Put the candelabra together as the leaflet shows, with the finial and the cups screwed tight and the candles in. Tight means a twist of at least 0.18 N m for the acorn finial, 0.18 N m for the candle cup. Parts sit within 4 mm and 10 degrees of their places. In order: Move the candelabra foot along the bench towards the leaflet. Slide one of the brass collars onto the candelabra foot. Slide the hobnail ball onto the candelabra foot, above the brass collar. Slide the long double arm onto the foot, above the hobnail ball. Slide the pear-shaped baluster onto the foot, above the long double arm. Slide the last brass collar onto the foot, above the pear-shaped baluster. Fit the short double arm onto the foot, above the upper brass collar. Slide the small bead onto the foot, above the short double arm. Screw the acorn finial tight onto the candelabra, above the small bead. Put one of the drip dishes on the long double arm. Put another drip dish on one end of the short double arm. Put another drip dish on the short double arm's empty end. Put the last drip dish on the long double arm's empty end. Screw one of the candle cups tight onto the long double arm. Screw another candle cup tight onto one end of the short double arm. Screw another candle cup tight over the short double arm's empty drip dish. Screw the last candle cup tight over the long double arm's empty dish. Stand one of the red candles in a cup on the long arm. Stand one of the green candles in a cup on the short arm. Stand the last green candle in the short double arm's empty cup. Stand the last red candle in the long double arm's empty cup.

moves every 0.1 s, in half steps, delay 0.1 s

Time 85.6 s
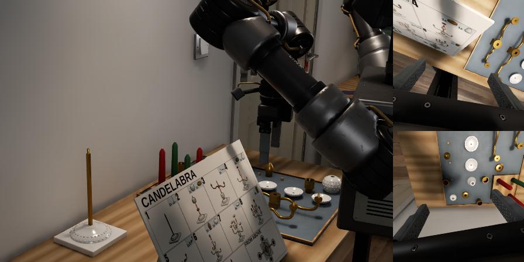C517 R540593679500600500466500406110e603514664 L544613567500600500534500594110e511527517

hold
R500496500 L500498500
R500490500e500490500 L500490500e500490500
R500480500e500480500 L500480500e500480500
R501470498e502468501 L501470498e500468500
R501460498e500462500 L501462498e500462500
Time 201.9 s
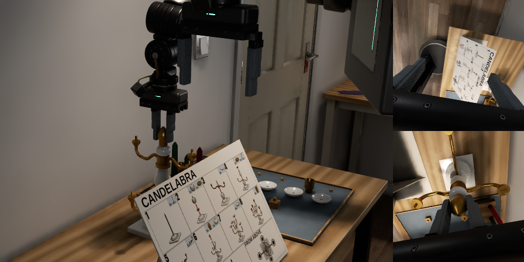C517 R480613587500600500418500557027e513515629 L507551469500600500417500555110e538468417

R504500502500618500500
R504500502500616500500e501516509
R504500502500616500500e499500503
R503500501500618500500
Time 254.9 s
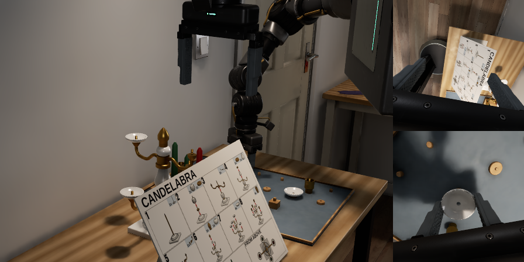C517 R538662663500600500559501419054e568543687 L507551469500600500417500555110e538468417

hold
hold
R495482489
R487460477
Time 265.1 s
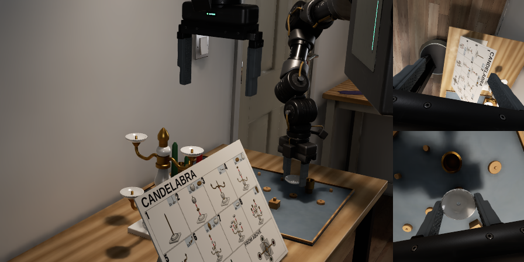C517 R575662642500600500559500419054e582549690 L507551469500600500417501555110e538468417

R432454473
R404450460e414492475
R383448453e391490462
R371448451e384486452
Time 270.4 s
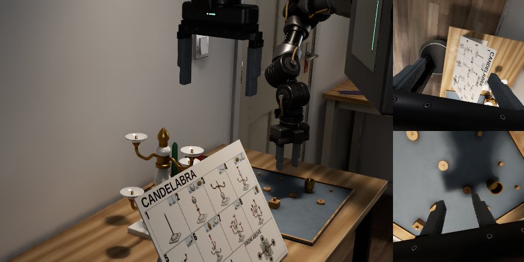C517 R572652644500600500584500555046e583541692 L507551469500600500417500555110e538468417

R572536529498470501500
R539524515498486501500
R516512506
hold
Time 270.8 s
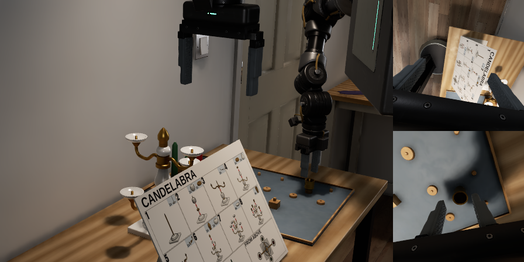C517 R588659651500600500568500574046e594541694 L507551469500600500417500555110e538468417

hold
hold
hold
R499518498e497518495
R498534497e493528493
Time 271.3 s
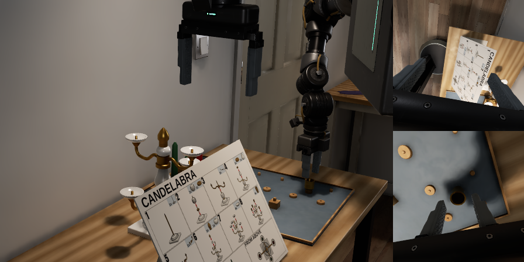C517 R588659651500600500567500574046e595541694 L507551469500600500417500555110e538468417

R501542497e489534491
R501536497
R502528499
R502520499
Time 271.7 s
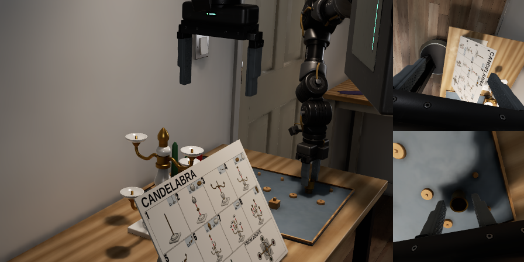C517 R588666650500600500567500574046e593547692 L507551469500600500417501555110e538468417

R502512499
R502506499
hold
R500500500
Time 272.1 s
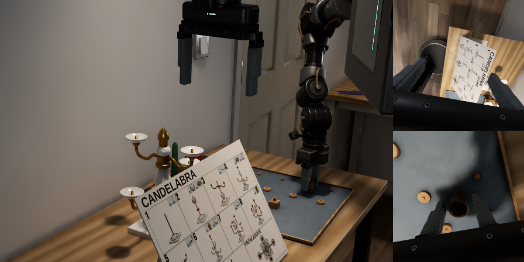C517 R588669650500600500567500574046e592549692 L507551469500600500417500555110e538468417

R500500500500500500472
hold
hold
hold
hold
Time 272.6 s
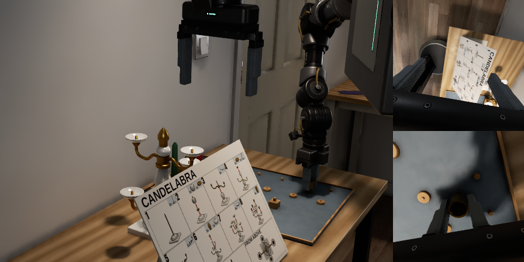C517 R588669650500600500567500574029e592549692 L507551469500600500417500555110e538468417

hold
R500496500
R500478500
R502460499
R502450499
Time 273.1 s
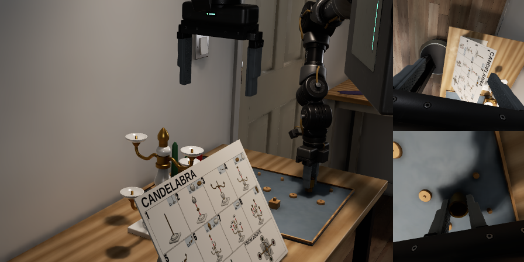C517 R588667650500600500567500574028e592548692 L507551469500600500417501555110e538468417

R502452499
R500468500
hold
R500498500
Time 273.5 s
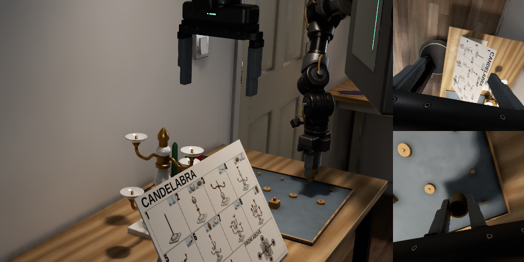C517 R588659650500600500567500574028e596541694 L507551469500600500417500555110e538468417

hold
hold
hold
R487484494500492500500
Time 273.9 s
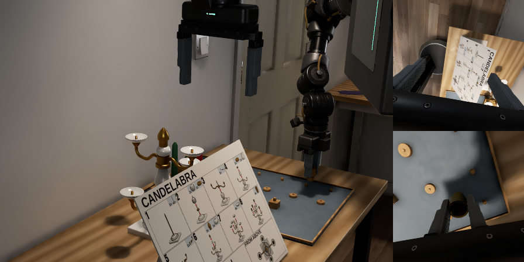C517 R588659650500600500567500574028e596541694 L507551469500600500417501555110e538468417

R471466488500480500500
R441444477500460500500
R419430465500442500500
R401418453500424500500
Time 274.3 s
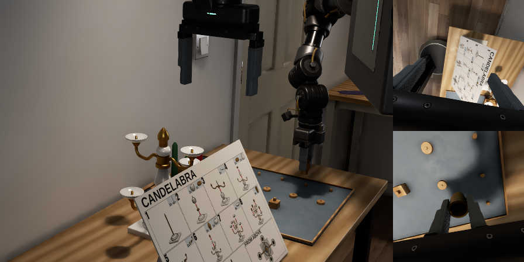C517 R581651647500600499552501585028e595539695 L507551469500600500417500555110e538468417

R394414448502412499500e394500481
R389414449502402499500e377492474
R390416450502396499500e373484464
R394420448502394499500e376474457
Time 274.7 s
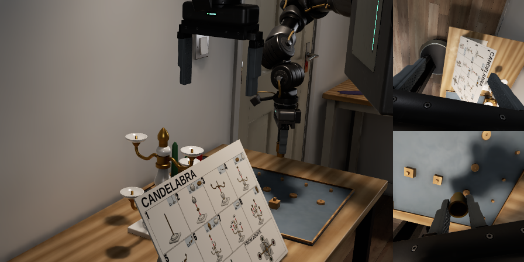C517 R560634637500600499493501600028e578538692 L507551469500600499417500555110e538468417

R394424445503394501500e370450449
R390424443501392502500e375424441
R392428442500394500500e389414434
R388428435500394500500e400414429
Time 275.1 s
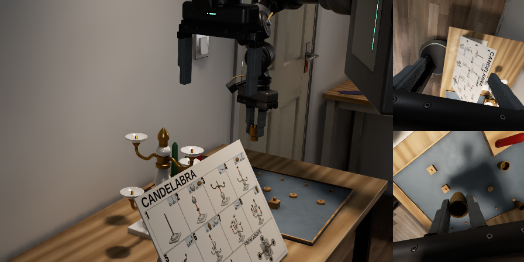C517 R539619626499600500428500569028e554529682 L507551469500600499417501555110e538468417

R388430433500398500500
R388432433500404500500
R390436431500414500500e431432418
R392442428500430500500e434432407
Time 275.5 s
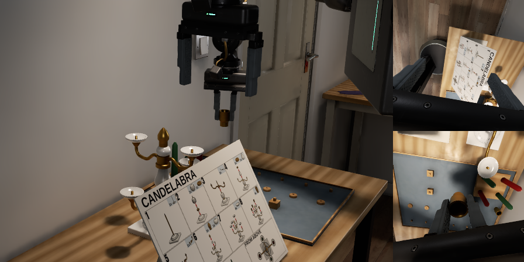C517 R516605613500600500400500507028e536514668 L507551469500600500417501555110e538468417

R392450420501448502500e436444401
R395460411500470500500
R395470407
R394484402
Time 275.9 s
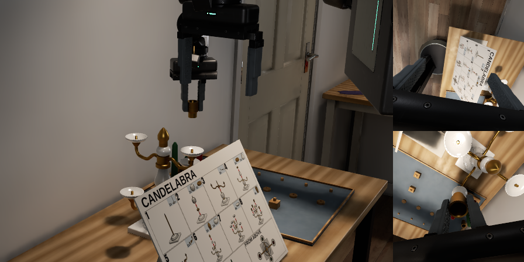C517 R495596597501600500403501476028e523503648 L507551469500600499417500555110e538468417

R392502399499500503500
R401528398
R415556400
R436588411
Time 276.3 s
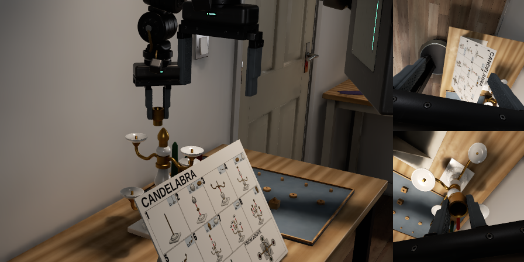C517 R475598577501600500403501476028e512505624 L507551469500600499417500555110e538468417

R455608424
R475614452
R490608473
R497580492
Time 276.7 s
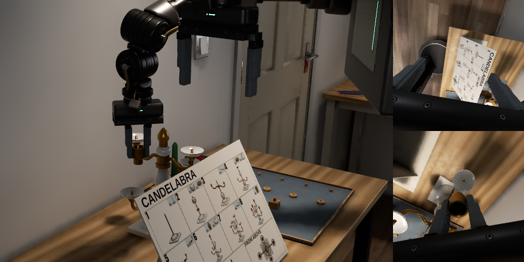C517 R466618563501600500403501476028e508520601 L507551469500600500417500555110e538468417

R497550499
R498524501
hold
R501500502
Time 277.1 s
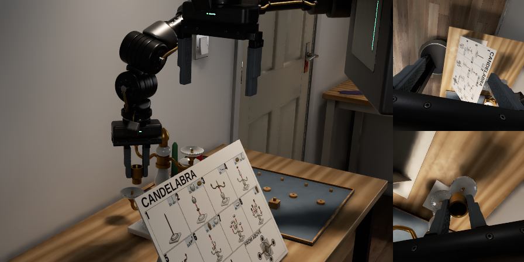C517 R466627562500600500403500476028e509529596 L507551469500600500417500555110e538468417

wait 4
R501500502
hold
R501498502
hold
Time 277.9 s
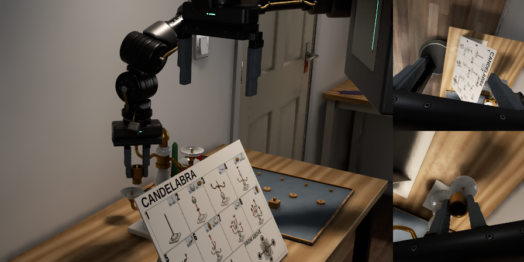C517 R466627562500600500403500476028e509529597 L507551469500600500417500555110e538468417

hold
hold
R491506494
R484512487
R486518486
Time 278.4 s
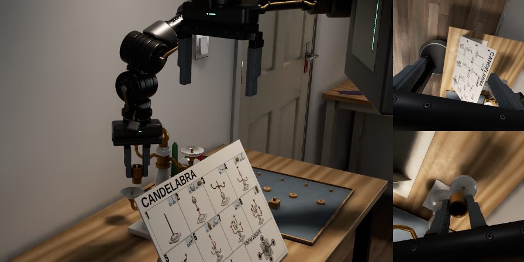C517 R466628562500600500403500476028e509529596 L507551469500600500417500555110e538468417

R492518491
R497512495
hold
hold
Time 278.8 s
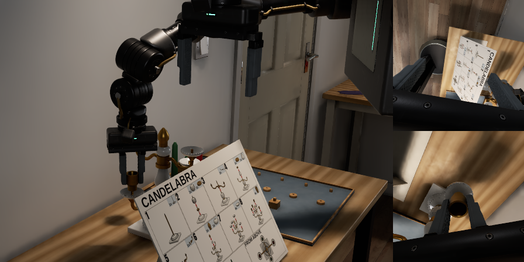C517 R463631560500600500403500476028e510533591 L507551469500600500417500555110e538468417

hold
hold
R501502502
R499506503
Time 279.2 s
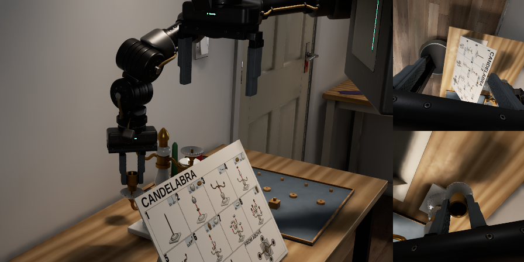C517 R463631560500600500403500476028e510533590 L507551469500600500417500555110e538468417

R499510503
R500512500
R502510499
R500506500
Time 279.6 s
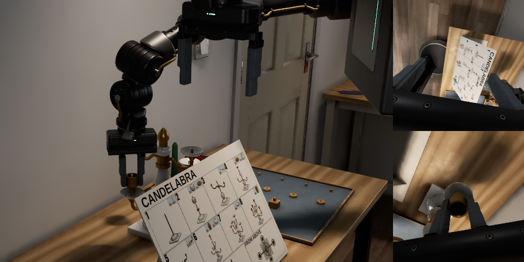C517 R463632560500600500403500476028e510534590 L507551469500600500417500555110e538468417

hold
hold
R500502500500544500500
R501502502500590500500
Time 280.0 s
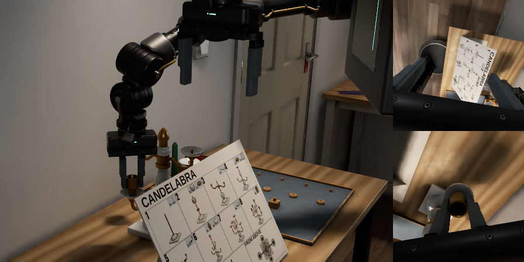C517 R463633560500600500403500478028e510535590 L507551469500600500417500555110e538468417

R501502502500614500500
R501502502500616500500
R501502502500618500500
R499502503500618500500
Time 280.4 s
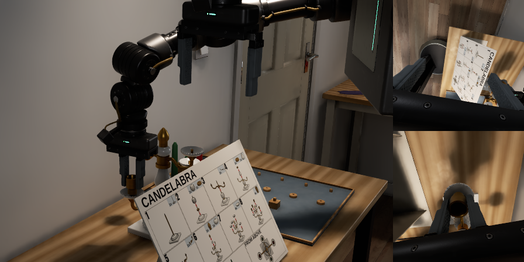C517 R464633560500600500414500551028e511539590 L507551469500600500417500555110e538468417

R501502502500618500500
R500500500500616500500
R500500500500618500500
R498500501500616500500
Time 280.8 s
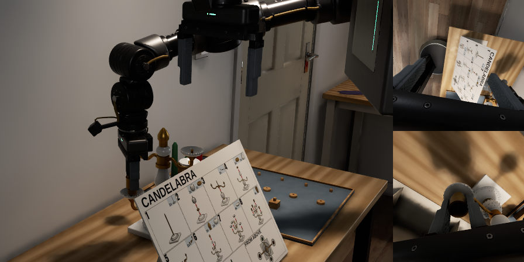C517 R464633560500600500478500598028e512543590 L507551469500600500417500555110e538468417

R498500501500618500500
R498500501500616500500
R498500501500616500500
R498500501500616500500
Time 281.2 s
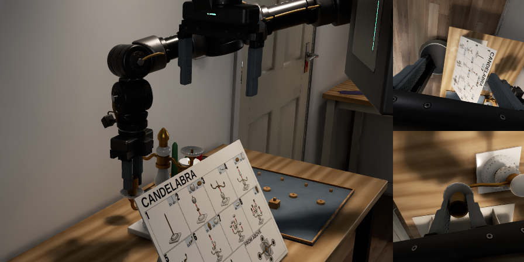C517 R464633560500600500556500583028e512545589 L507551469500600500417500555110e538468417

R498500501500616500500
R498500501500618500500
R499500503500616500500
R499500503500616500500
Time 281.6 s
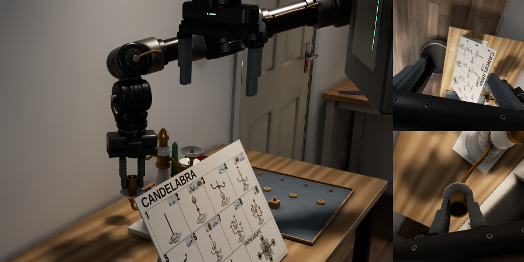C517 R463633560500600500598500517028e513547588 L507551469500600500417500555110e538468417

R499500503500616500500
R499500503500618500500
R499500503500616500500
R499500503500616500500
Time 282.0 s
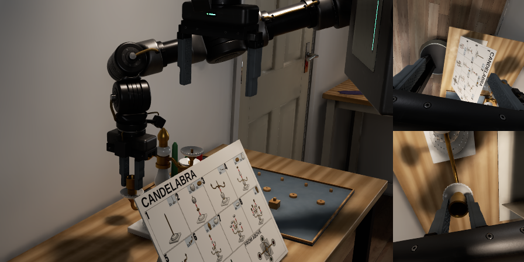C517 R463633560500600500581500441028e514549588 L507551469500600500417500555110e538468417

R499500503500618500500
R499500503500618500500
R499500503500616500500
R499500503500610500500
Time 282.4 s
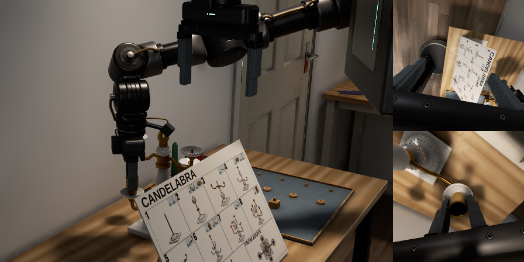C517 R463633560500600500513500401028e514551589 L507551469500600500417500555110e538468417

R499500503500572500500
R499500503500530500500
hold
hold
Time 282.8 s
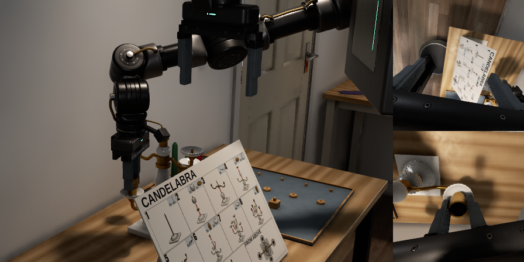C517 R463633560500600500471500404028e514552589 L507551469500600500417500555110e538468417

R499500503500498500514
R499500503500498500511
hold
hold
R499498498500492500500
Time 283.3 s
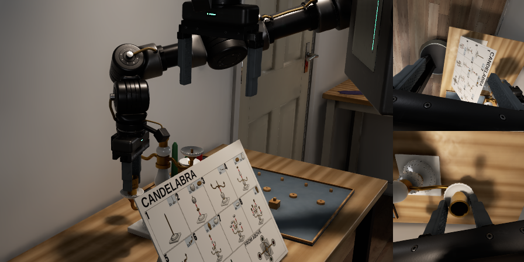C517 R463633561500600500472500404039e514552589 L507551469500600500417500555110e538468417

R501498497500458500500
R502500499500418500500
R503500501500394500500
R500500500500388500500
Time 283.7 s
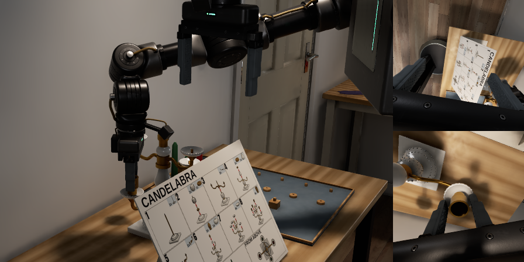C517 R463633561500600500508500400039e514551589 L507551469500600500417500555110e538468417

R500500500500388500500
R500500500500388500500
R500498500500390500500
R500498500500390500500
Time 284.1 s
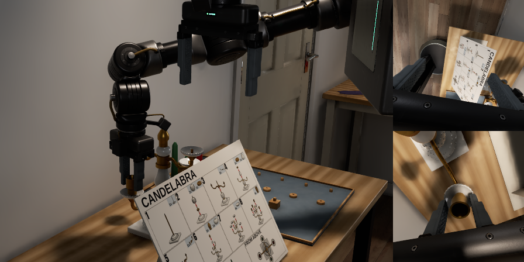C517 R463633561500600500575500434039e514550588 L507551469500600500417500555110e538468417

R502500499500390500500
R501500502500390500500
R501498502500390500500
R500498500500388500500
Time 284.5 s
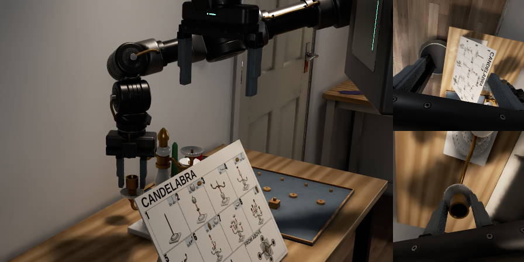C517 R463633561500600500600500504039e513548588 L507551469500600500417500555110e538468417

R502500499500388500500
R502500499500390500500
R500498500500390500500
R500498500500390500500
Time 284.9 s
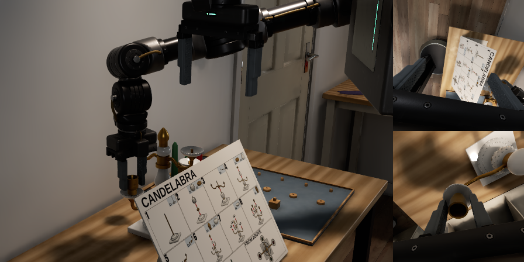C517 R463633560500600500569500573039e513547589 L507551469500600500417500555110e538468417

R500498500500390500500
R501500502500390500500
R500500500500388500500
R500500500500388500500
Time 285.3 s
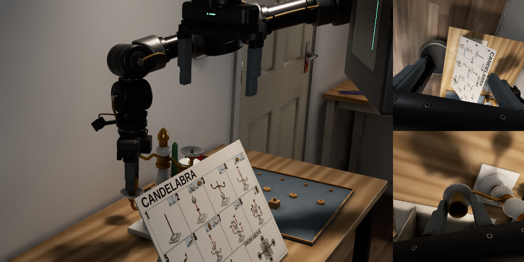C517 R463633560500600500499500600039e512545589 L507551469500600500417500555110e538468417

R500500500500388500500
R500500500500390500500
R500500500500390500500
R500500500500390500500
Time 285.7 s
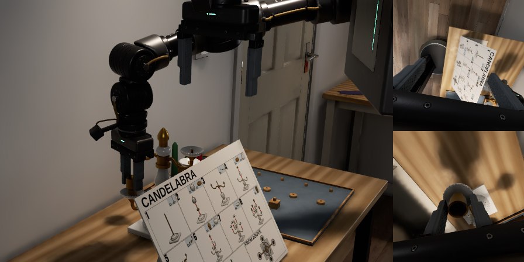C517 R463633560500600501430500571039e512542589 L507551469500600500417500555110e538468417

R501498502500390500500
R503498501499396498500e495474503
R501498502499432498500
R500500500500472500500
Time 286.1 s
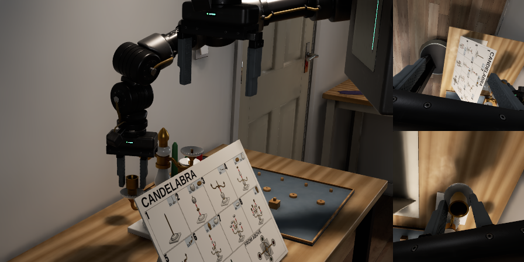C517 R464633560500600500400500507039e511538590 L507551469500600500417500555110e538468417

hold
R500500500500500500479
hold
hold
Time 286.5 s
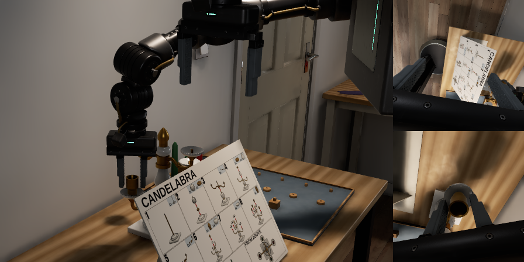C517 R464633560500600500400500501039e511537590 L507551469500600500417500555110e538468417

hold
hold
hold
R502498499500508500500
R502498499500546500500
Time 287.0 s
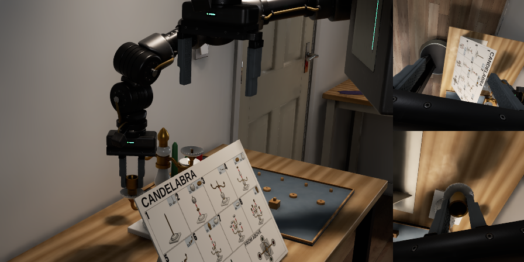C517 R463633560500600500400500501028e511537590 L507551469500600500417500555110e538468417

R502498499500588500500
R500498500498612501500
R500498500500618500500
R499498498500618500500
